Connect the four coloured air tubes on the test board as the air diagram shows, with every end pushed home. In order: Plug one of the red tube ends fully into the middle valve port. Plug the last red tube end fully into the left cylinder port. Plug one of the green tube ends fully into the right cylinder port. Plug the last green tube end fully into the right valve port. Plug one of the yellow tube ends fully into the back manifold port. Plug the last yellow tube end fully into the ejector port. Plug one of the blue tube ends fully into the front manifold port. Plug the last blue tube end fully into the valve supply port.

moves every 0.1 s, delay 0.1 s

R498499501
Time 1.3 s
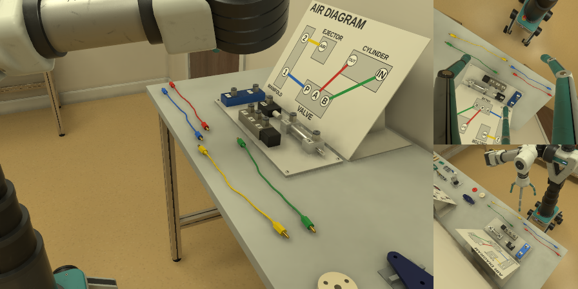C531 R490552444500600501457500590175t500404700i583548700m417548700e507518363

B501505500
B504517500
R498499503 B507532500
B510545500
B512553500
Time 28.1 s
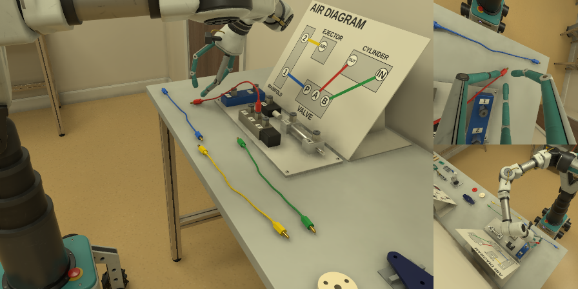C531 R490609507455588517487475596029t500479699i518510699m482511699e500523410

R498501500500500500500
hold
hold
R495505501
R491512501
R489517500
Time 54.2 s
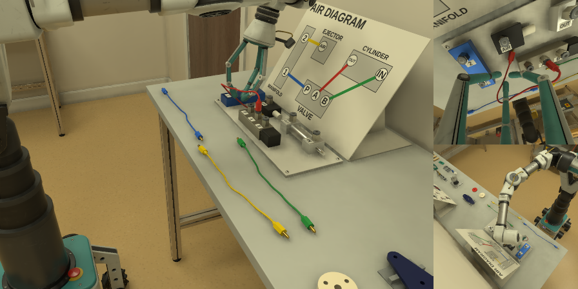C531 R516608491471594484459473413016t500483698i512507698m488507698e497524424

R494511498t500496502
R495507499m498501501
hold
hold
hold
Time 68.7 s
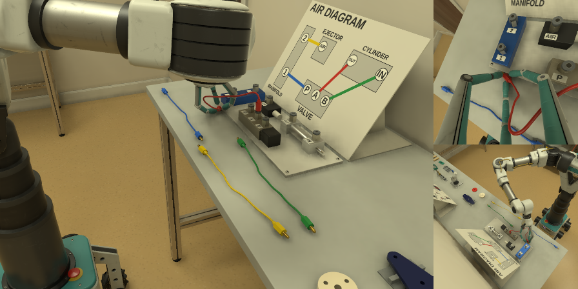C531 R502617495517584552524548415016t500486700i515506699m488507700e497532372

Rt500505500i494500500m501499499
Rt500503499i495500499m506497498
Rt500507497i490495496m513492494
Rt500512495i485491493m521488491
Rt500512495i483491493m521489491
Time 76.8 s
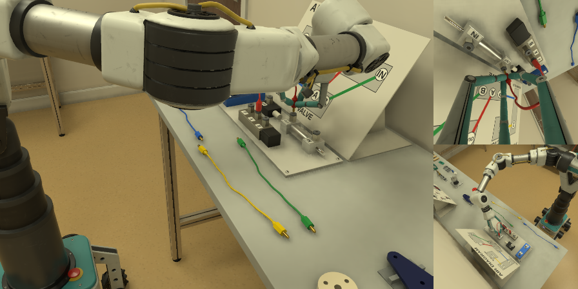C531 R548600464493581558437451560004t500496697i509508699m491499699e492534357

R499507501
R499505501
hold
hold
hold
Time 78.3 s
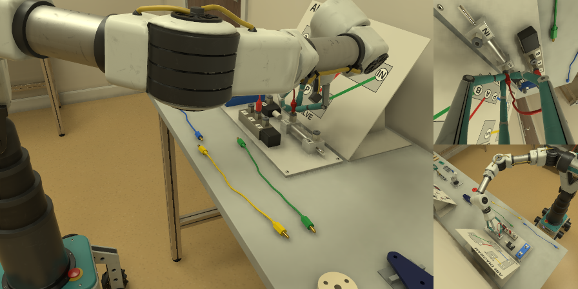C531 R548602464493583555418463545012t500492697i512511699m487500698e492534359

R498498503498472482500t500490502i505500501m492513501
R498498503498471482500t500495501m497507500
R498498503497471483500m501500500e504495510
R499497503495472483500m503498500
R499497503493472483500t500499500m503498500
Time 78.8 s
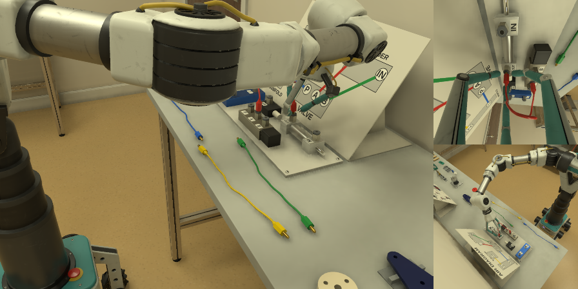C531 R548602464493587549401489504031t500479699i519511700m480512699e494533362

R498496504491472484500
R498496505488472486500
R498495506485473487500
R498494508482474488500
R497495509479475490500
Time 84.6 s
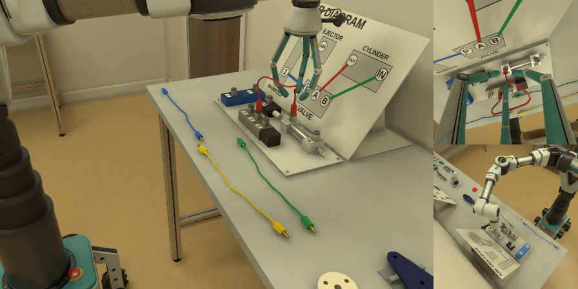C531 R548589465499600500457500410031t500478700i519511700m481511699e499515390

R482442505500516500500
R470458508500526500500
R461477510499533500500
R457492510499536500500
R459501510500532500500
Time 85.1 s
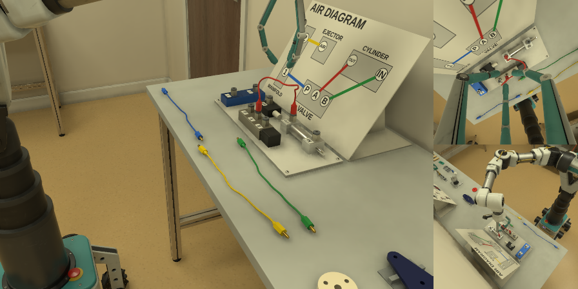C531 R536573468500600500429500430031t500478700i519511700m481511699e498507388

R463508509500523501500
R472509507500514501500
R483507504
hold
hold
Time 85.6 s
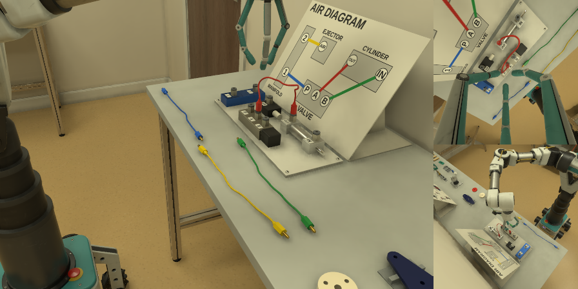C531 R526576470500600500415500447031t500478700i519511700m481511699e497507387

hold
hold
R503509502500495500500
R506520503500491500500
R505529504500491500500e503513503
R501532504500493500500
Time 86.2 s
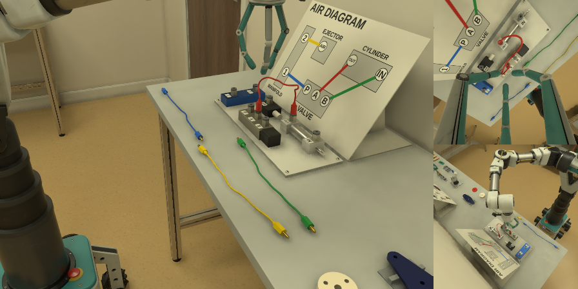C531 R528580470499600500418499442031t500478700i519511700m481511699e498508387

R496530503
R493528501
R494526498500499499500
R495525495
R496523494
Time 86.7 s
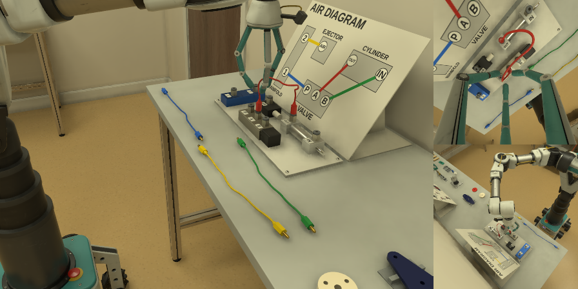C531 R527594471499600500421500438031t500478700i519511700m481511699e499514387

R497521494
R498519495
R499517496
R499511498
hold
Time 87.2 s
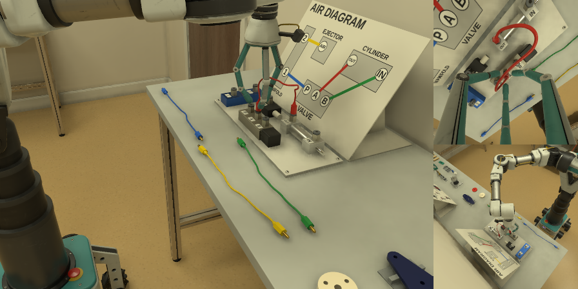C531 R526601468499600500421500438031t500478700i519511700m481511699e499517385

hold
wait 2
Rt500505500i495497500m504498500
hold
Rt500505500i495497500m504498500
Rt500505500i495497500m504498500
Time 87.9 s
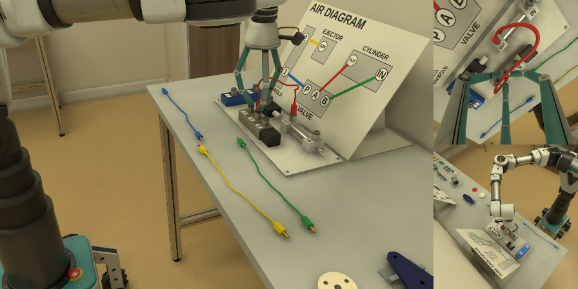C531 R526602468500600500421500438023t500482700i516509700m484509699e499518385

Rt500505500i495497500m504498500
Rt500505500i495497500m504498500
Rt500505500i499499500m504498500
Rt500501499m504497500
R499501501t500500499m504497500
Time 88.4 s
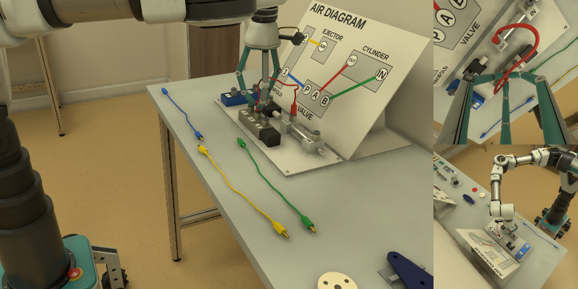C531 R526602468500600500421500438011t500489700i511506700m490506700e499518385

R499504500t500509497i489493496m508495497
R500507500t500523492i473484487m524486488
R500510501t500531487i463478479m534480480
R500513501t500532485i460476476m538478477
R499514501t500535483i457473473m541476474
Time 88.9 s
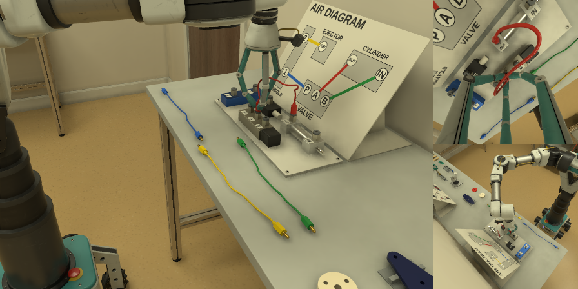C531 R527604469500600500421500438006t500492698i509506699m492505699e499519385

R499513501t500535483i455472471m543474472
R499513501t500536482i455472471
hold
hold
R499505500
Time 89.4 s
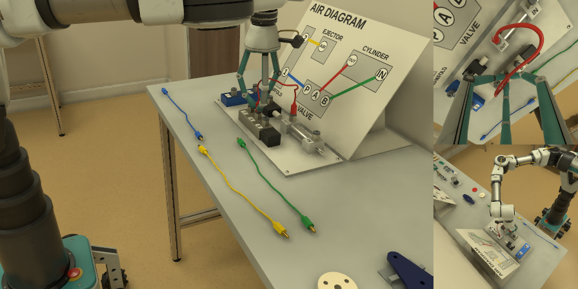C531 R527604469500600501421500438006t500493698i509507699m492506698e499520386

R498498500
R498497500
R498497500
hold
hold
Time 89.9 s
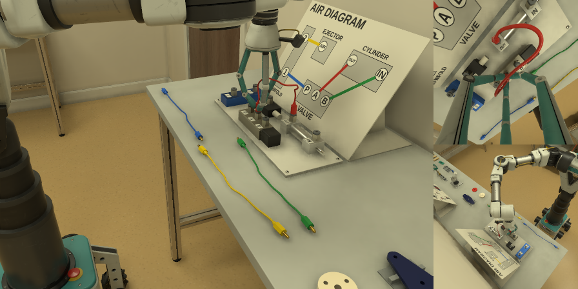C531 R527604469499600500421500438006t500492698i509507699m492505699e499519385

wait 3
R498497501
hold
hold
Rt500519492i476485488m523486488
Rt500499500i499500500m500500501
Ri501500500m499500500
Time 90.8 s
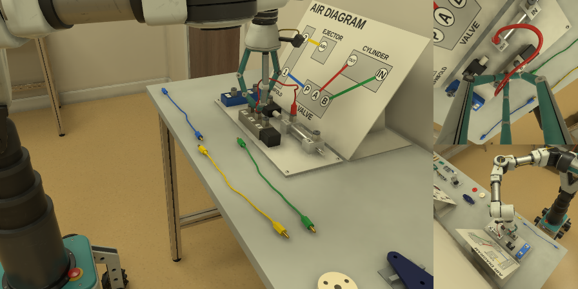C531 R527603469500600500421500438008t500491698i510507699m491506699e499519385

Rt500499500i501501500m499500500
Rt500499499i501500499m499500499
Rt500498499i501501499m498501499
Rt500493501i505502500m494503500
hold
Rt500495501i503501500
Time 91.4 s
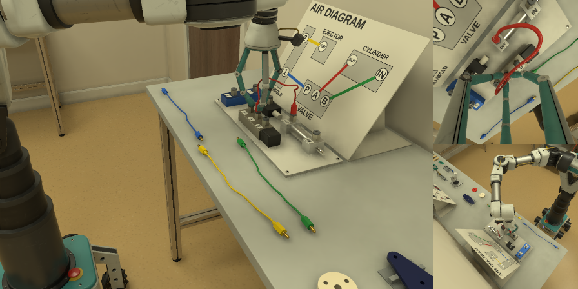C531 R526603469500600500421500438022t500483699i516510700m485509699e499519385

Ri501500500
R499492500
R499478501
R499460501e497482498
R499443499e496475498
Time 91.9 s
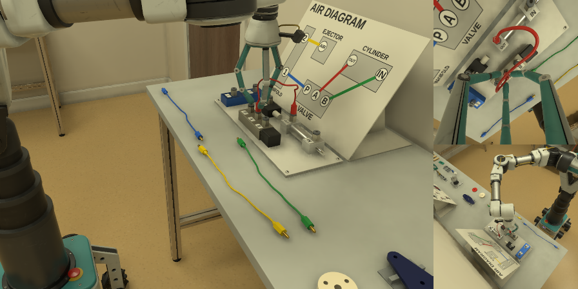C531 R527600469500600500421500438024t500481699i517510699m484509699e499518385

R497441494503495500500e494476487
R494451486508487500500
R490472477515478500500
R488494468520470498500
R486511463523466496500
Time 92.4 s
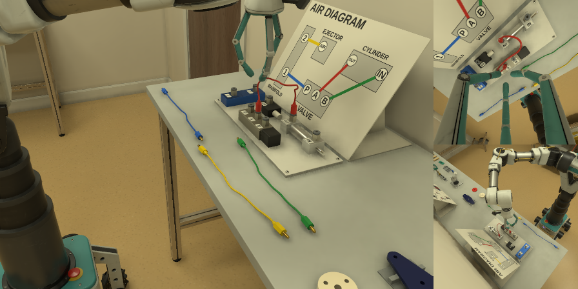C531 R524582464499599513435510424024t500481699i517510699m484509699e495513370

R486522462525464493500
R485527463526464490500
R485531465526465488500
R486534467527466485500
R486536469527466483500
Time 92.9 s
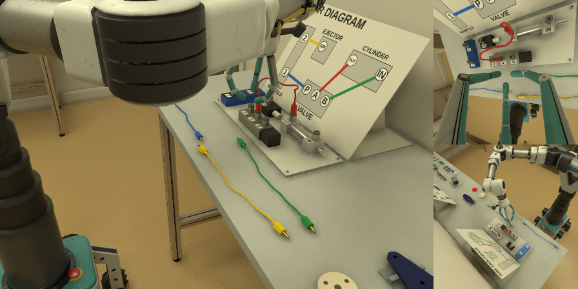C531 R519592451496588546482545413024t500481699i517510699m484509699e480529339

R487539472526469481500
R488542476524472480500
R491542485519480483500
R494537496512488489500
R496527504506494494500
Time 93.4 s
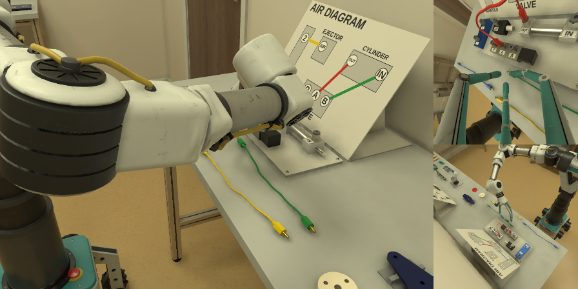C531 R515606445494572569522568430025t500481699i517510699m484509699e467537325

R497515505
hold
hold
hold
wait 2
R499499501
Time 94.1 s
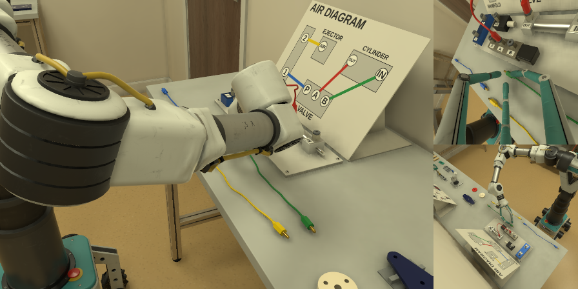C531 R515612446494570571527569433025t500481699i517510699m484509699e466539324

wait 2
R501504507
R503508512e510503509
R504512514500499500500
R503511512
R501510507
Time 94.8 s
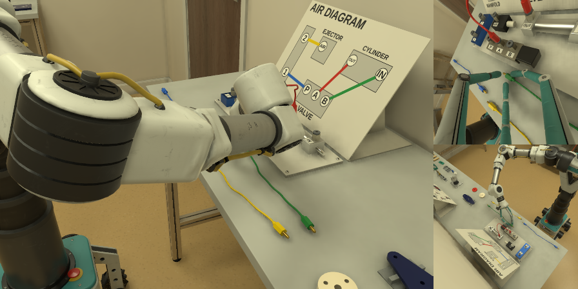C531 R516614449494570571527570433025t500481699i517510699m484509699e469540327

R499508503
R498505501
hold
Rm499501501
R499500501
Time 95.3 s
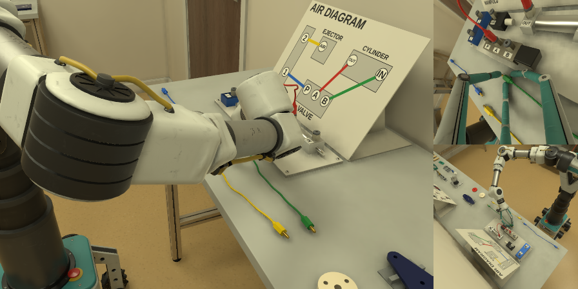C531 R516618450494570571527570433024t500481699i517510699m485508699e470541328

Rm498502501
Rm498503501
Rt500504501i496497500m504500501
hold
Rt500504500i496497500m504499500
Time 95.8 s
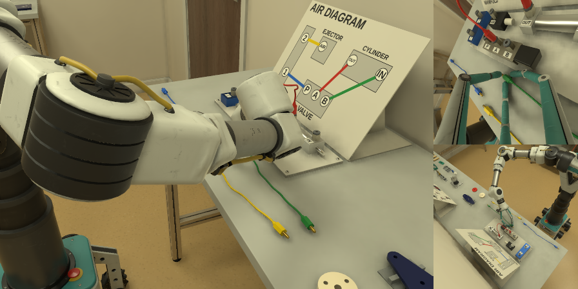C531 R516618450494570571527570433017t500485700i514508700m487506700e470542329

Rt500506500i496498500m505498500
Rt500506500i499500500m501501500
Rt500505500
Rt500506500
Rt500506500
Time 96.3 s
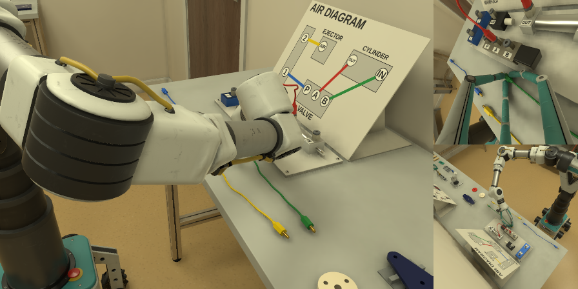C531 R516618450494570571527570433011t500492700i514507700m488506700e470542329

Rt500502499i495498499m504498499
Rt500506497i489494496m511494496
R499498500
R499496501t500507498i490496497m510496497
R499493501t500506498m508499498
R499488501t500506498i490497497m510497497
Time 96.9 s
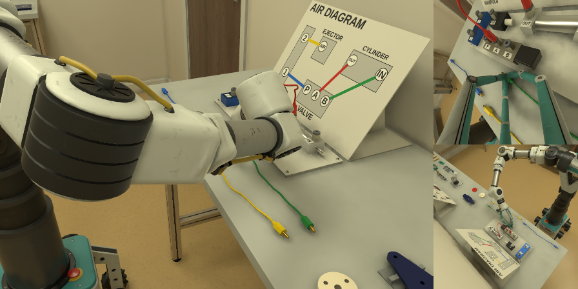C531 R517617450494570571527570433003t500497699i510505699m491504699e470541328

R499484501t500505498i489496496m512495496
R499480501t500506498i487495495m514493495
R500482501t500506497i485494494m515493494
Rt500507497i484494494m516492493
R499494500t500509496i483492493
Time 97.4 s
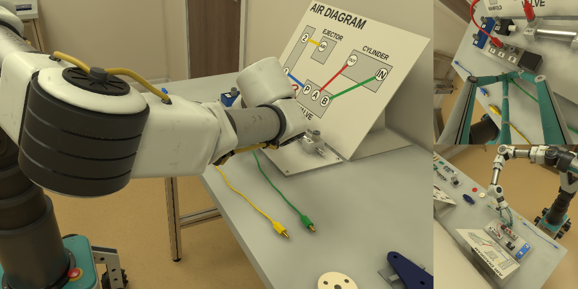C531 R517612451494570571527570433002t500498698i510504699m491504699e470540328

R499497500t500509496m517491493
hold
hold
hold
hold
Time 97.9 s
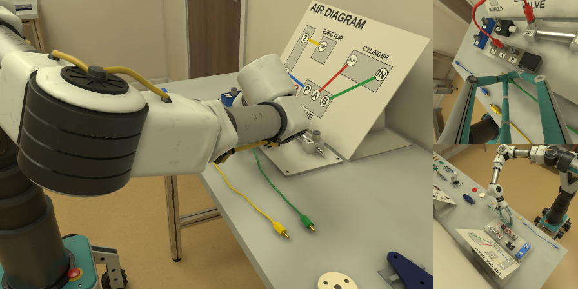C531 R517611450494570571527570433001t500500697i510504699m491504699e470540328

hold
hold
hold
hold
hold
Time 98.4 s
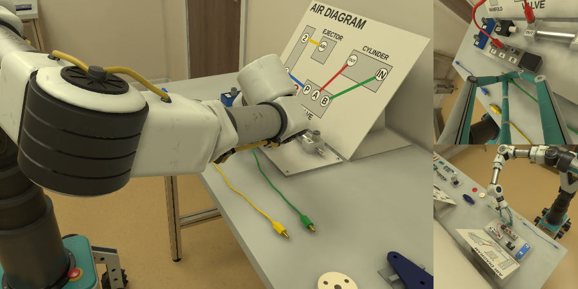C531 R517611450494570571527570433001t500500697i510504699m491504699e470540328

hold
hold
hold
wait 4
R499497500499500499500t500505499i487494495m513494495
R502487498494499497500t500504499i489495495m511495495
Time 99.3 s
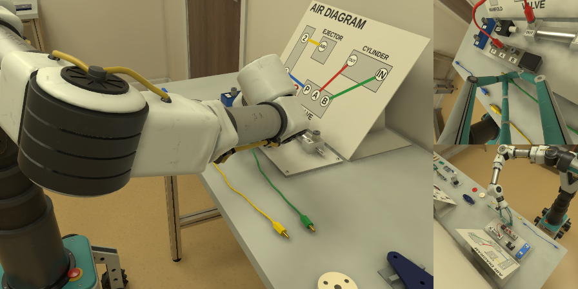C531 R517611450494570571527569433000t500500697i510504699m492503699e470540328

R506476496487499493500
R511470495479498489500
R515472494473498486500t500506498i487494495m513494495
R519476496470498485500t500507497i485492494m515493494e528474529
R522480500469498485500t500508496i484491493m516493493
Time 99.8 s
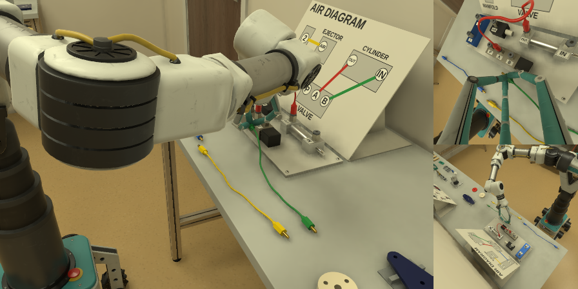C531 R521604447501585553536549421000t500500697i509504699m492503699e473535331

R524482503468498485500i484492493m516492493
R525484506468498485500
R526485508467498486500i486493494m515492494
R526486509467498486500
R526488510467497487500t500497503i498499501m502499501e529472570
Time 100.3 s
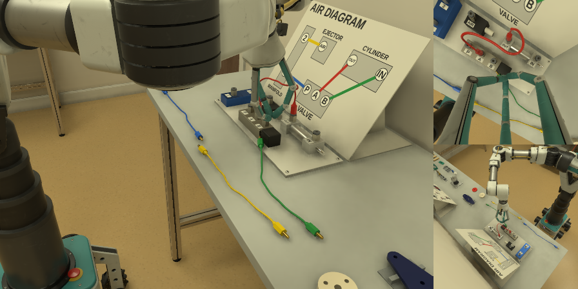C531 R533598445519597513545503411000t500500696i507503698m493504698e488524350

R527489510467497487500
R528490510467497488500m504498500
R528491510467497488500i494498500m506498500
R528494509467497489500i497500499m503500499
R527497507468498489500t500506498i490496496m510495496
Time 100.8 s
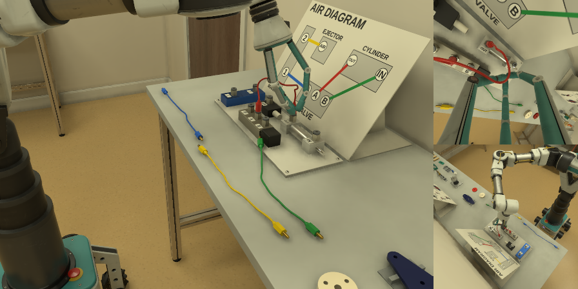C531 R547594446536587467545452424000t500497699i508503701m492503701e499513386

R524503504472498491500t500512495i484492492m517492492
R520510502478499492500t500514494i480490491m520489490
R513516499486499495500
R507519498
R503514498
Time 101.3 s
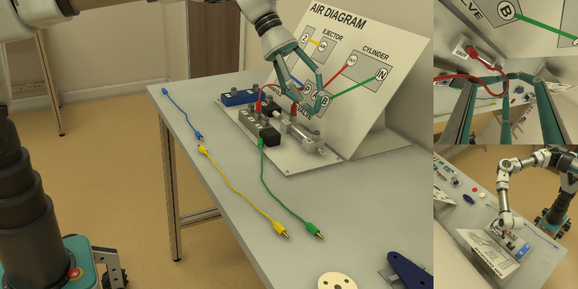C531 R556597445544570444540429442000t500500698i506504700m494504700e499515405

hold
hold
hold
hold
R490497492502502499500m518489491
R481496484504505497500t500505497i488493494m512493494
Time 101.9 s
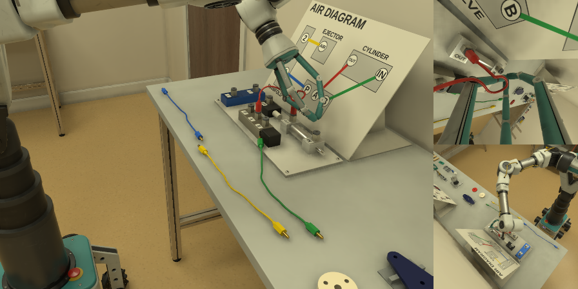C531 R556599445545570444540429443000t500500698i506504700m494504700e500516405

R472494475508509495500t500492500i501500498m499500498
R467494472513513493500t500483502i509505500m491505500
R468495475519520491500t500484502i510506501m490506501
R472496480523526489500t500491501m492505501
R478498486526531488500i503502500
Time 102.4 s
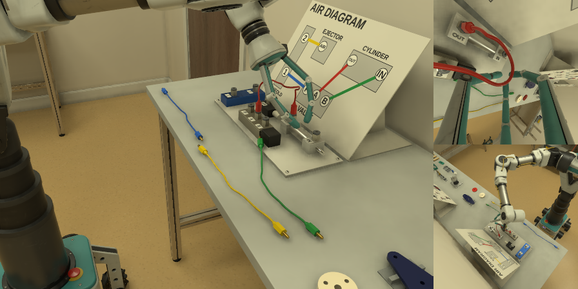C531 R545598436542575449523437426021t500482700i515508700m485509700e499514391

R482500491527533488500
R485501494527535489500
R486501496526536490500
R486502496526537491500e494510471
R486501496525537492500e493510471
